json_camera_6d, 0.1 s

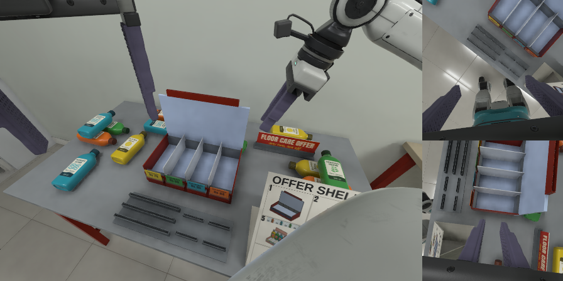R 147 -49 440, -30 63 72, 30 -65 70, 30. L -151 -23 225, 0 73 68, 87 -34 37, 128. Base. Head -30 43. Camera 591, 0 -73 -68
{"right": {"position": [0.147, -0.049, 0.440], "rotation": [-0.908, -0.419, -0.005, 0.297, -0.652, 0.698], "gripper": 0.030}, "left": {"position": [-0.151, -0.023, 0.225], "rotation": [-0.500, -0.592, 0.632, 0.866, -0.341, 0.366], "gripper": 0.128}, "base": [0.000, 0.000, 0.000], "head": [-0.524, 0.752]}

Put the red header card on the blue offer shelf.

{"right": {"position": [0.153, -0.050, 0.445], "rotation": [-0.908, -0.419, -0.005, 0.297, -0.652, 0.698], "gripper": 0.030}, "left": {"position": [-0.151, -0.023, 0.224], "rotation": [-0.500, -0.592, 0.632, 0.866, -0.342, 0.366], "gripper": 0.128}, "base": [0.000, 0.000, 0.000], "head": [-0.525, 0.752]}
